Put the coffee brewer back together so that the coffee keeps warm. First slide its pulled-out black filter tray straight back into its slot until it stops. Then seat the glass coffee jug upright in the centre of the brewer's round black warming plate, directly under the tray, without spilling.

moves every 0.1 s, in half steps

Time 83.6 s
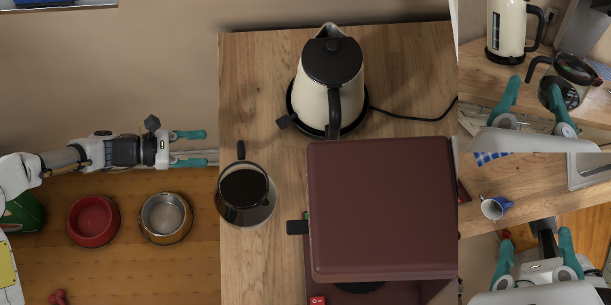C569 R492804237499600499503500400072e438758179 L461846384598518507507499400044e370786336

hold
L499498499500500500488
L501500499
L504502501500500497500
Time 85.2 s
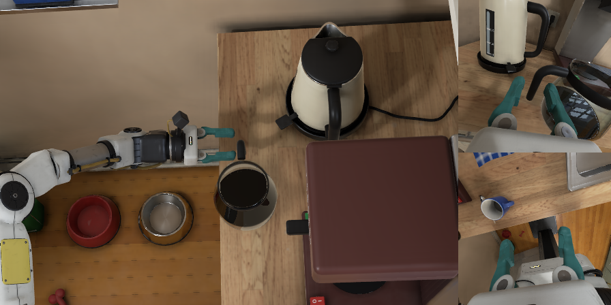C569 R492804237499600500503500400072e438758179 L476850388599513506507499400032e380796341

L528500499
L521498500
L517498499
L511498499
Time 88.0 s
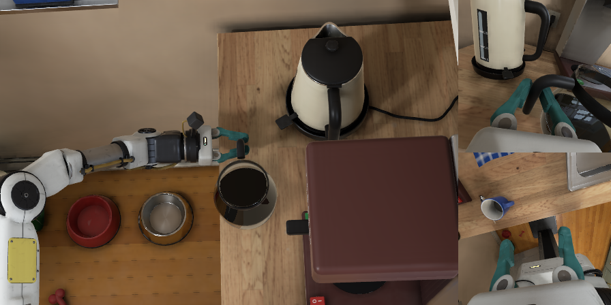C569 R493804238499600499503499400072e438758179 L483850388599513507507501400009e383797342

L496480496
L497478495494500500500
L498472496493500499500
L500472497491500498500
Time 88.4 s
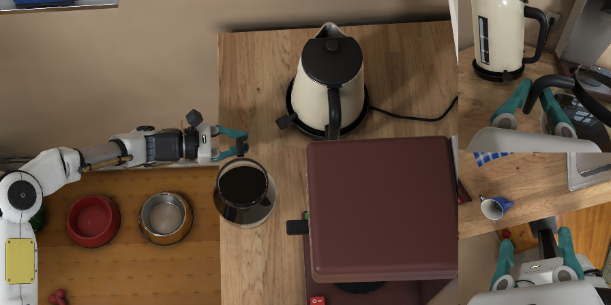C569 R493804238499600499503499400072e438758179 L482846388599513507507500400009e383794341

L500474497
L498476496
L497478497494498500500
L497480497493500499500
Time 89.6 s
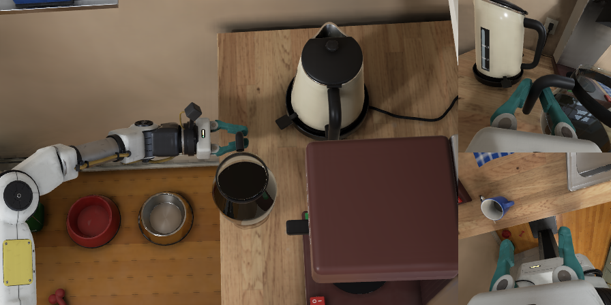C569 R493804238499600499503499400072e438758179 L483841388599512507507497400009e383791340

hold
L497496495
hold
hold
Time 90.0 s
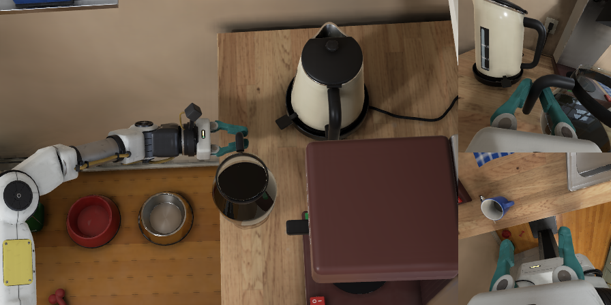C569 R493804238499600499503499400072e438758179 L483841388599512507507497400009e382791340

L498494496
hold
hold
hold
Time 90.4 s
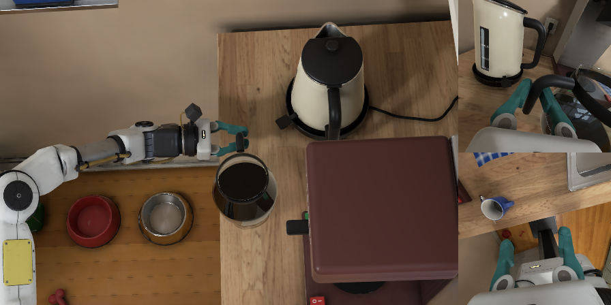C569 R493804238499600499503499400072e438758179 L483841388599512507507497400009e382791340

L497492495
L498488493
L498486490
L499486489
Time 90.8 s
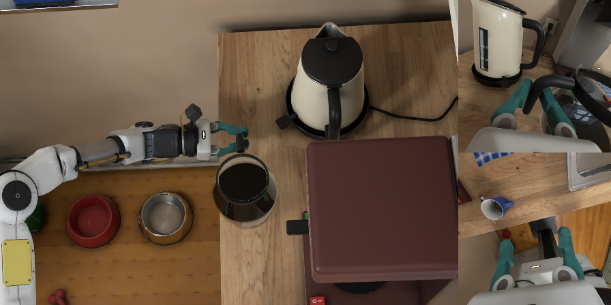C569 R493804238499600499503499400072e438758179 L483840387599512507507497400009e382790340

L498484487
L498482485
L499480483
L502480477
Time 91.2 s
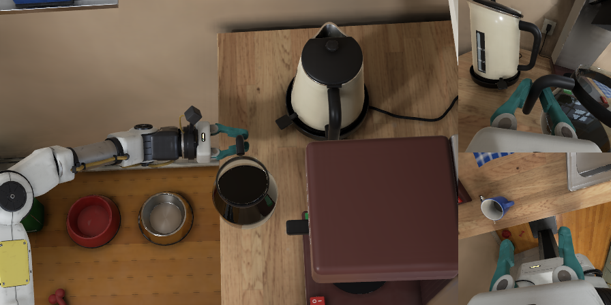C569 R493804238499600499503499400072e438758179 L483838385599513507507497400009e381788339

L501478474
L504478471
L505480470
L510480466
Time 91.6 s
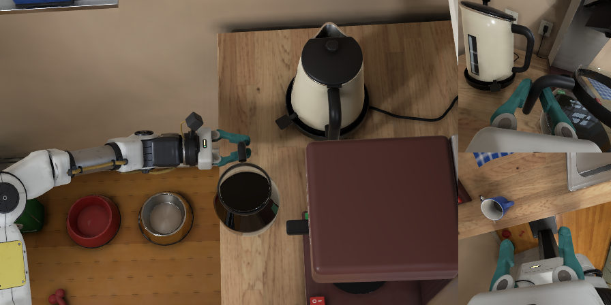C569 R493804238499600499503499400072e438758179 L485835380599512507507497400009e379785338

L512480463
L516480461
L519482461
L523484462
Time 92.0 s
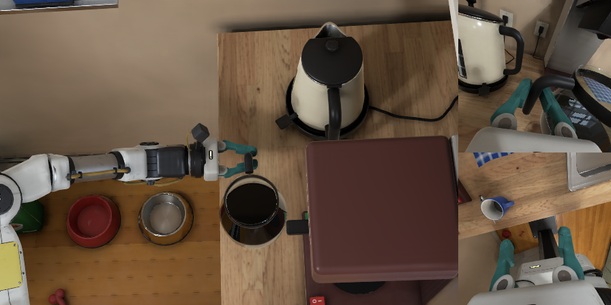C569 R493804237499600499503499400072e438758179 L488832373599512507507498400009e378784337

L524488465497502500500
L525490466
L528488463
L531490466
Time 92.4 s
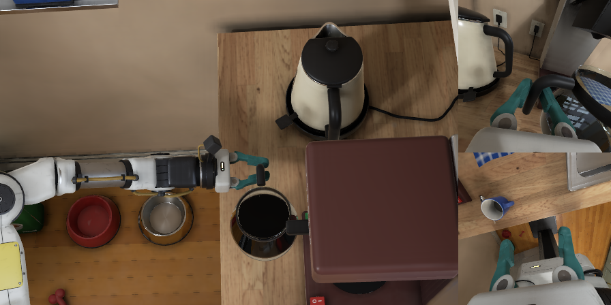C569 R493804238499600499503499400072e438758179 L493831368599513506507499400009e379784338

L532494470
L533496473
L534496474
L537494477
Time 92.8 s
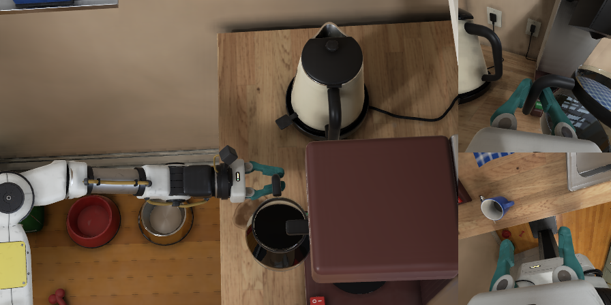C569 R493804238499600499503500400072e438758179 L501831362599513506507498400009e383787339

L536496478e527520508
L537498480
L534498483
L536498484
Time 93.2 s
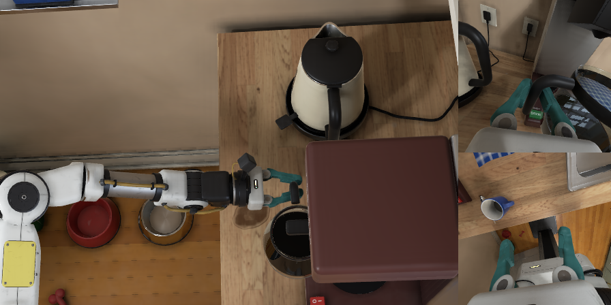C569 R493804238499600499503500400072e438758179 L510831359599513506507498400009e389790340

L536498484
L537498485
L539500487
L540500488
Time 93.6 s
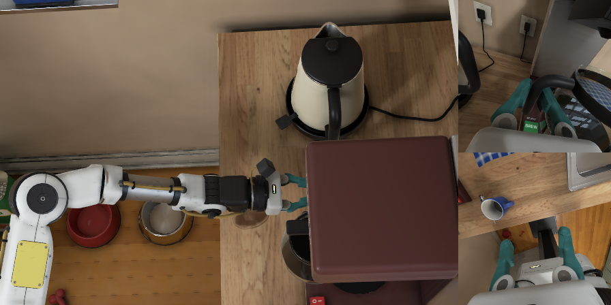C569 R493804238499600499503500400072e438758179 L517832357599513506506498400009e397792340

L539500489
L538500491
L536498492
L532496494
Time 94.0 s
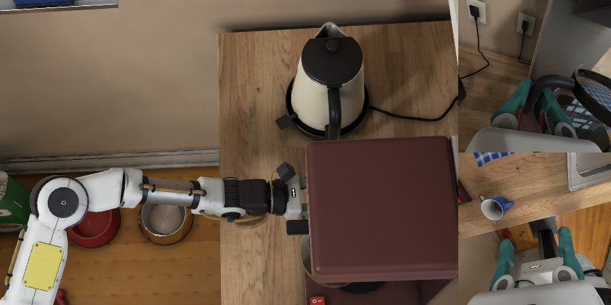C569 R493804238499600499503500400072e438758179 L527834355599513506506498400009e405794340

L528496496e530518497
L525496496e524520497
L522496496e525516496
L520494496e522516496
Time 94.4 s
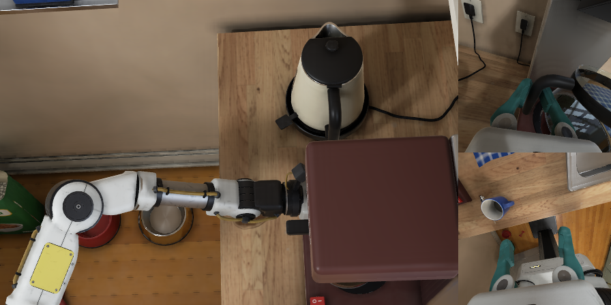C569 R493804238499600499503500400072e437758179 L533834355599513506506498400009e411797339

L517494496e520514496
L514494496e517512496
L511494497e514510496
L508496494e514508496
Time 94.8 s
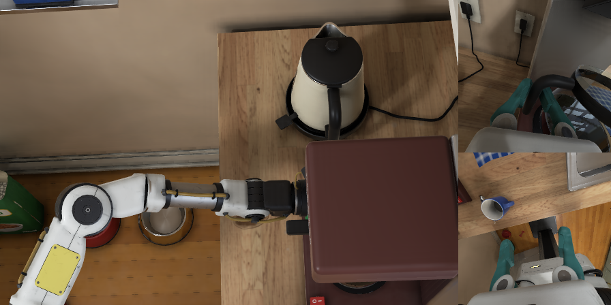C569 R493804238499600499503500400072e437758179 L538835355599513506507498400009e414799338

L505496494e510510498
L503494494e507506498
Le503506500
hold
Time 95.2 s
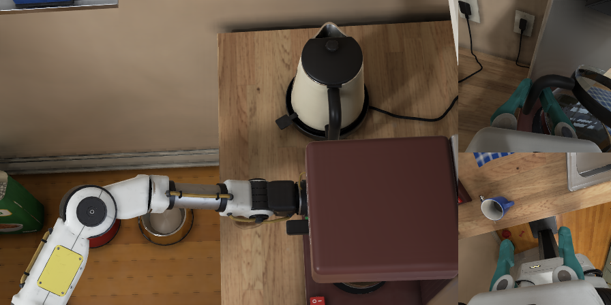C569 R493804238499600499503500400072e437758179 L539835355599513506507498400009e415800337

L497494495
L497494495
hold
hold
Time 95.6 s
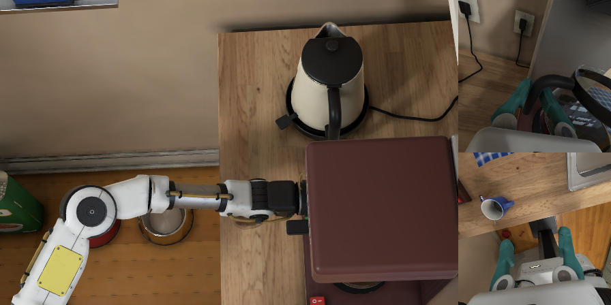C569 R493804238499600499503499400072e437758179 L539835355599513506507498400009e415800337

hold
hold
L495492493
hold
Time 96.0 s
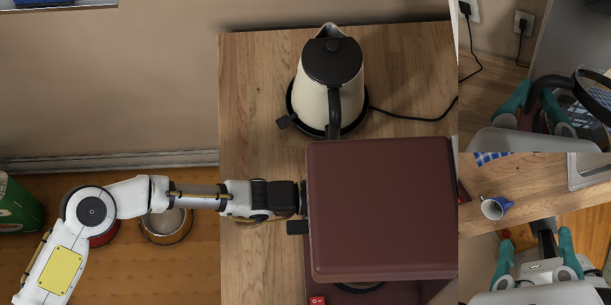C569 R493804238499600499503499400072e437758179 L539835355599513506507498400009e415800337

hold
L496494496
L496494496496498499500
hold
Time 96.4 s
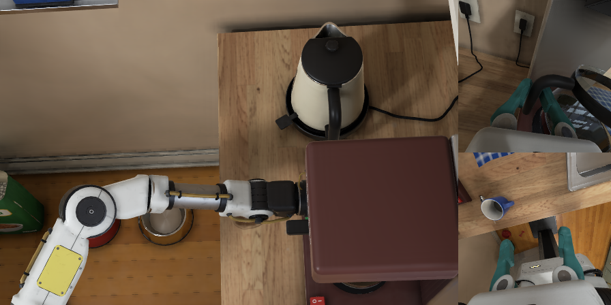C569 R493804238499600499503500400072e437758179 L539835355599513506507498400009e415800337

hold
hold
L496496496
L496498496
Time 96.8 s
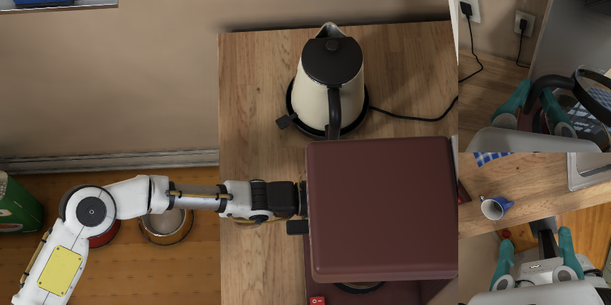C569 R493804238499600499503500400072e437758179 L539835355599513507507498400009e415800337

L497502497
L497504497
L497504495
L495504493
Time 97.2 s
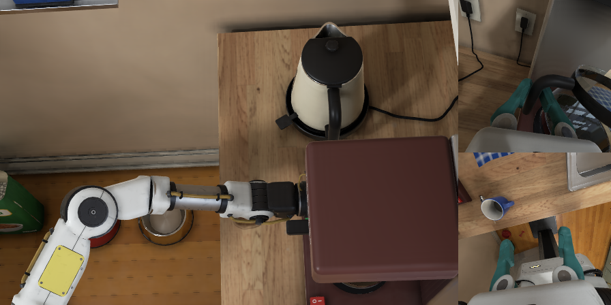C569 R493804238499600499503499400072e437758179 L539837355599513507507498400009e416801337

L495506493
L496506496
L496504496
L497500495
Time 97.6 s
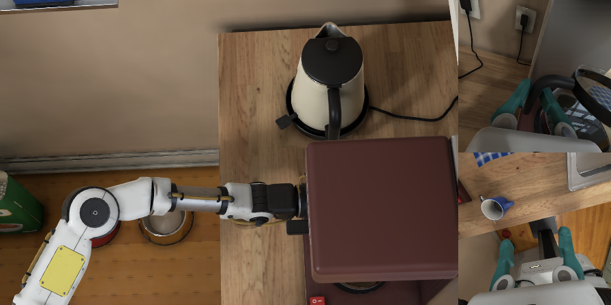C569 R493804238499600499503500400072e437758179 L539839355599513507507498400009e416802337

L497498495
hold
L496498496497500500500
hold
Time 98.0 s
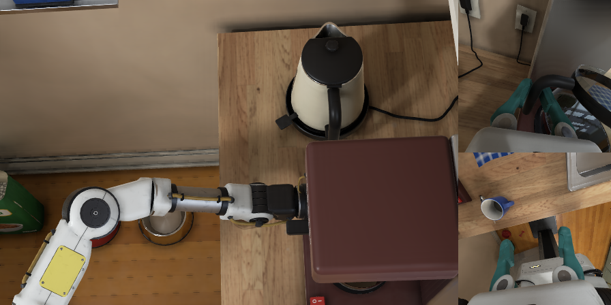C569 R492804237499600499503500400072e438758179 L539839355599512507507498400009e416803337

hold
L498498496
hold
L498500496
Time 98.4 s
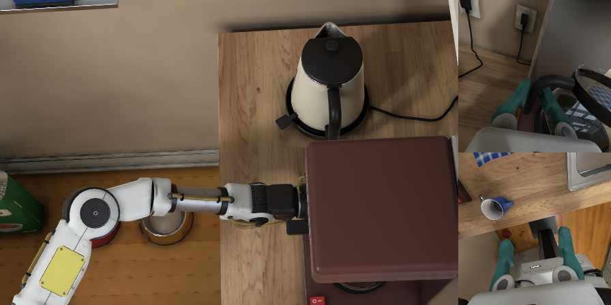C569 R492804237499600499503500400072e438758179 L539839355599513507507498400009e416803337

hold
L498502496
hold
hold
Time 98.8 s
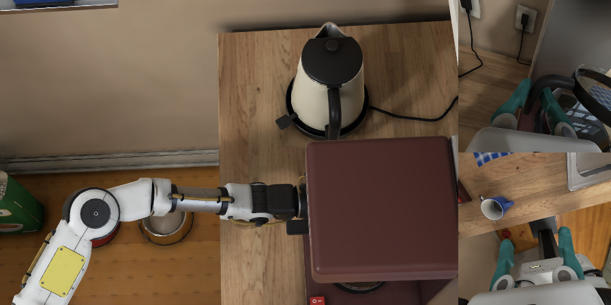C569 R492804237499600499503500400072e438758179 L539840355599512507508498400008e416803337

L500502494503500500522
L498500493
hold
L498500496499502501500
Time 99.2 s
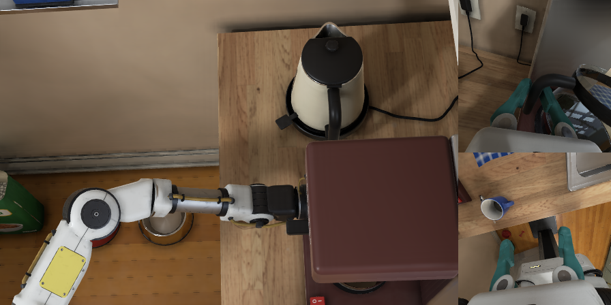C569 R492804237499600500503500400072e438758179 L539840355599512507508499400018e417803337

hold
L497496497
hold
hold
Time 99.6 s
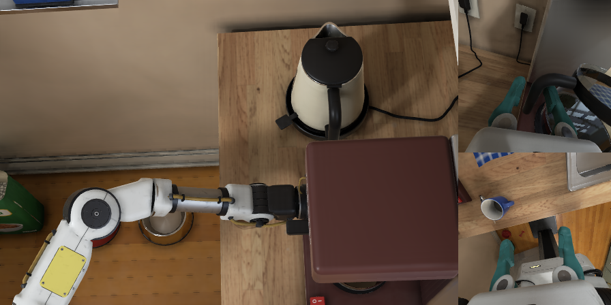C569 R492804237499600499503500400072e438758179 L539840355599513507507499400031e416803337

hold
hold
hold
L499498499
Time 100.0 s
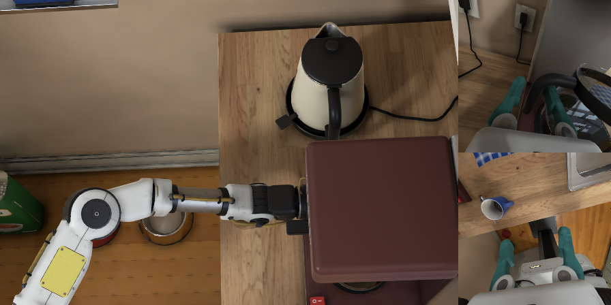C569 R493804237499600499503500400072e438758179 L539840355599513507507499400031e416803337

hold
L499498499
hold
hold
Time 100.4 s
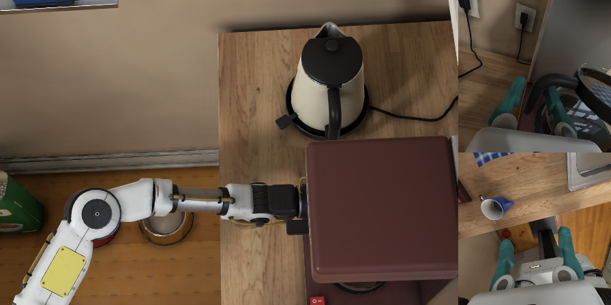C569 R492804237499600499503500400072e438758179 L539840355599513507507499400031e417803337

hold
L494496497
L491496498
L484496497
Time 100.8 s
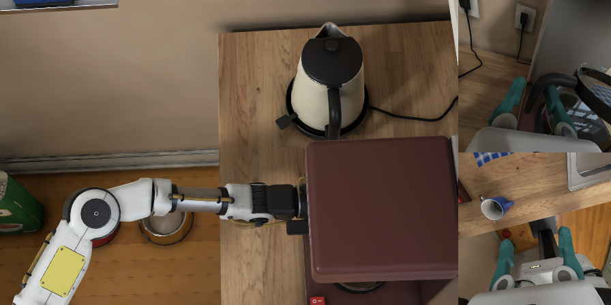C569 R493804237499600499503500400072e438758179 L539840355599513507507499400031e416803337

L477498496
L471498496
L467498495
L459496495
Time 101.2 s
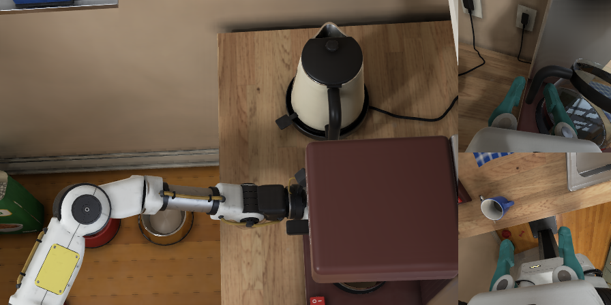C569 R492804237499600499503500400072e438758179 L535840355599513507507499400031e412801339

L450496496
L443496495e452488511
L437494495
L435494495
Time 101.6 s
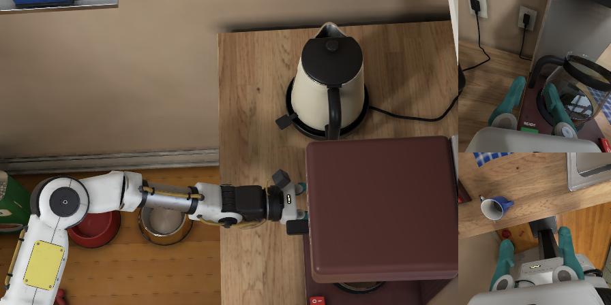C569 R492804237499600499503500400072e438758179 L523840355599513507507499400031e402797341

L432494495499502501500
L429492498
L426490501
L429488504501502501500
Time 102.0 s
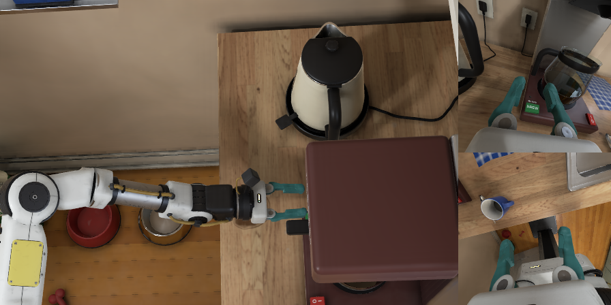C569 R492804237499600499503500400072e438758179 L508839355599514507507498400031e390792341

L431486505
L434482508500504503500e440482489
L433478512e444478485
L436476515
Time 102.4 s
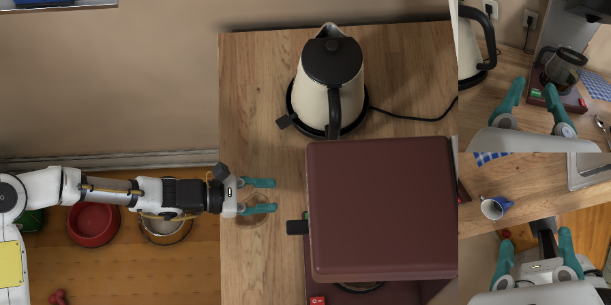C569 R492804237499600499503500400072e438758179 L495836357599515505506499400031e378788339

L441476517499502501500
L450476517500502503500
L456476517500502503500
L463478515
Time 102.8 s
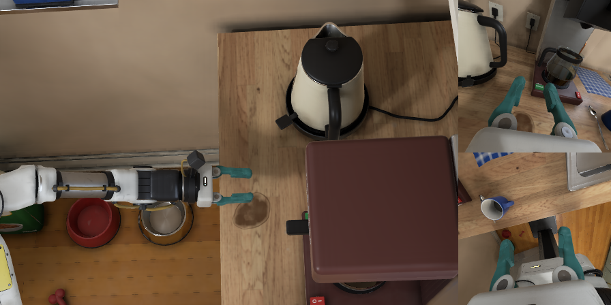C569 R492804237499600499503500400072e438758179 L484832361598517505505499400031e372780334

L468480514500502500500
L477484511500502500500
L481486510
L486490506
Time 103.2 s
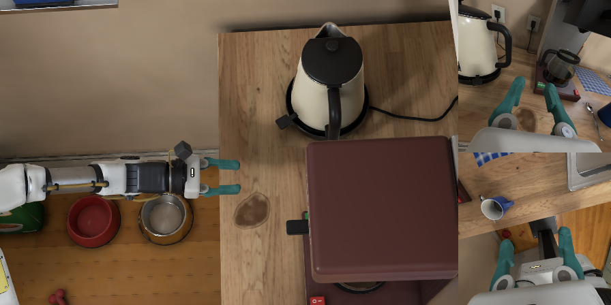C569 R492804237499600499503500400072e438758179 L479829363598517504504499400031e370776331

L490494502
hold
hold
hold
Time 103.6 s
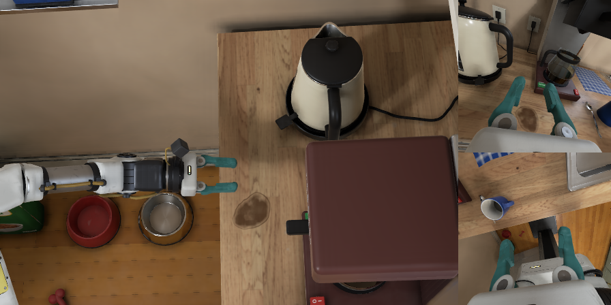C569 R492804237499600499503500400072e438758179 L478829364598517504504499400031e370775331

L499496499501500501540
L499496499501500501540
L497496497500500500540
L497498497500500500540
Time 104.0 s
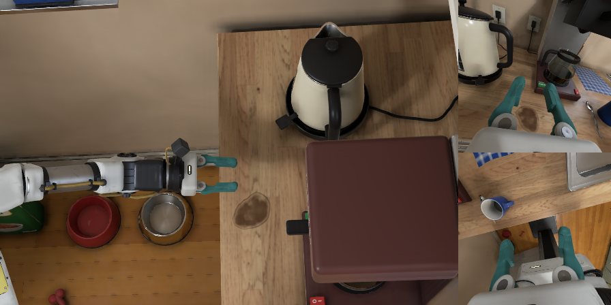C569 R492804237499600499503500400072e438758179 L478828364598518504504499400034e370775330

L497498497500500500538
hold
hold
hold
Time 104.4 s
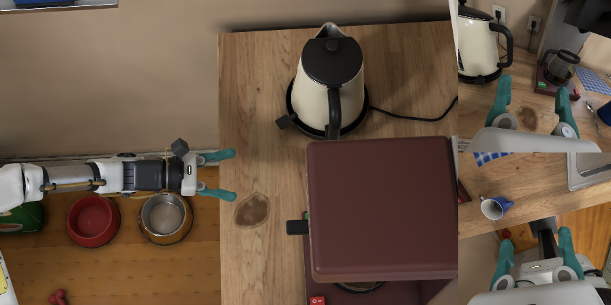C569 R492804237499600499503500400072e438758179 L478828364598518504504499400072e370775330

hold
hold
hold
hold
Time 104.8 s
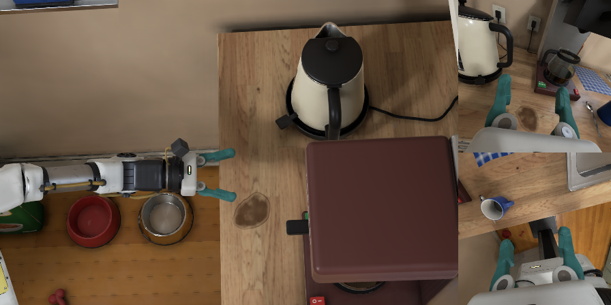C569 R492804237499600499503500400072e438758179 L478828364598518504504499400072e370775330

hold
hold
hold
hold
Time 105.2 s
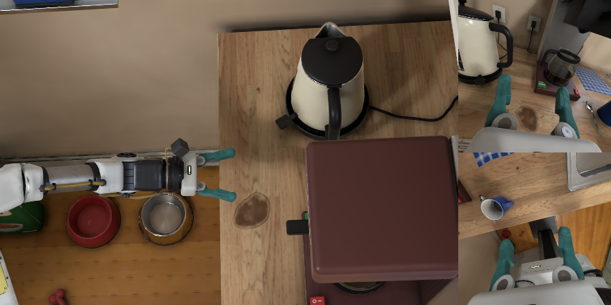C569 R492804237499600499503500400072e438758179 L478828364598518504504499400072e370775330

hold
hold
hold
hold
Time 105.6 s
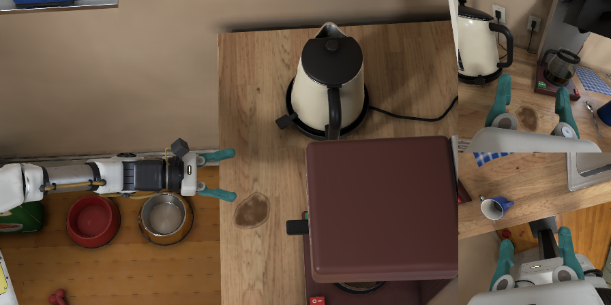C569 R492804237499600499503500400072e438758179 L478828364598518504504499400072e370775330

hold
hold
hold
hold
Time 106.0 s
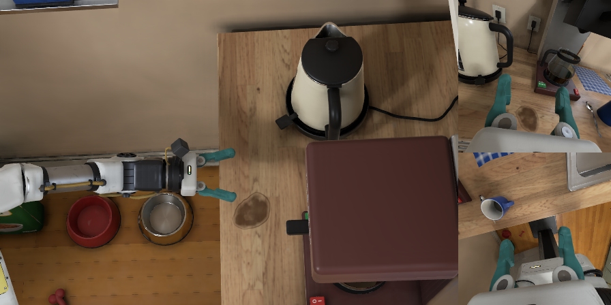C569 R492804237499600499503500400072e438758179 L478828364598518504504499400072e370775330

done
